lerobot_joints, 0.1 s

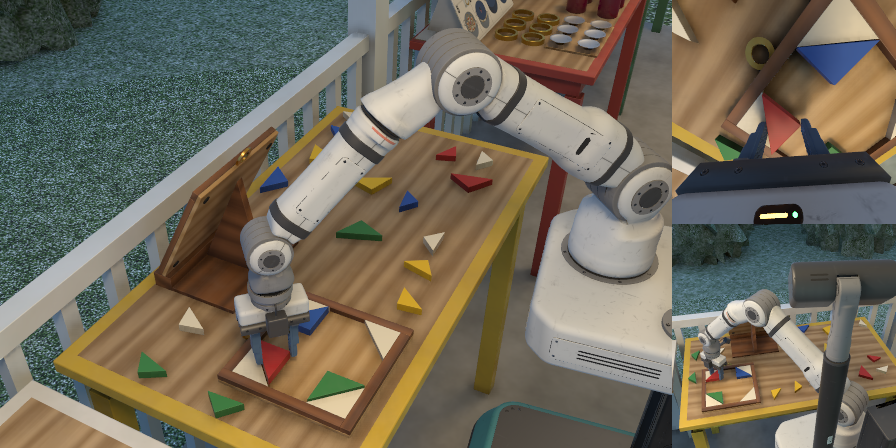R joints -36 49 87 0 44 88, 550 361 45, -1 0 -100, -79 -61 0, 47. Torso joints 505. Base. Camera 142 1140 960, 29 -75 -60, -94 -35 -1
{"j1.pos": -36.3, "j2.pos": 48.9, "j3.pos": 87.4, "j4.pos": 0.3, "j5.pos": 43.9, "j6.pos": 88.4, "grip.pos": 43, "t1.pos": 505.0, "forward.pos": 0.0, "left.pos": 0.0, "turn_left.pos": 0.0}

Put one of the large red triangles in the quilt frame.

{"j1.pos": -36.3, "j2.pos": 49.1, "j3.pos": 87.6, "j4.pos": 0.3, "j5.pos": 43.4, "j6.pos": 88.4, "grip.pos": 40, "t1.pos": 505.0, "forward.pos": 0.1, "left.pos": 0.0, "turn_left.pos": 0.0}
